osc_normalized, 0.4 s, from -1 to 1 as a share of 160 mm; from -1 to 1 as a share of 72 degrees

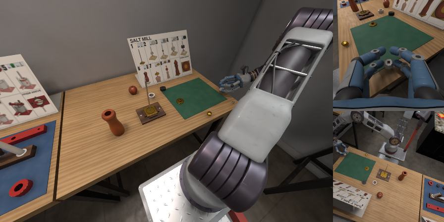R 640 -436 49, 41 80 -43, 87 -49 -8, 7, tips 18 -12 145, 18 10 144, -18 20 147, -18 -19 146. Camera 299 153 483, 57 -31 -76, -48 -88 0

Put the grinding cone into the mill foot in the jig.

[0.017, 0.123, 0.176, -0.012, -0.004, 0.027, 0.89, 0.000, 0.000, 0.000, 0.000, 0.000, 0.000, 0.000, 0.000, 0.000, 0.000, 0.000, 0.000]
